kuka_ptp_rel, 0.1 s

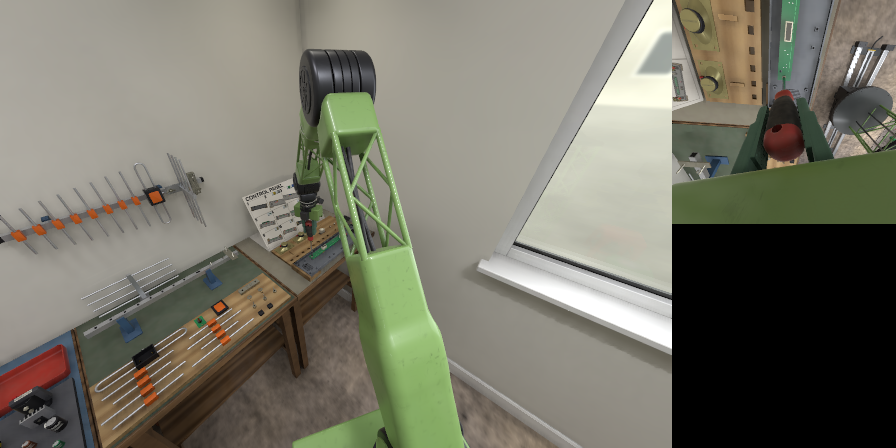R joints -4 36 104 0 40 41, 830 55 164, -1 0 -100, -60 -80 0, 32. Torso joints 615. Base. Camera 25 170 760, 79 -23 -56, -28 -96 0

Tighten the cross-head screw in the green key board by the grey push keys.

PTP_REL {A1 -0.05, A2 0.02, A3 -0.04, A4 -0.12, A5 0.08, A6 5.94}
GRIP(0.2)
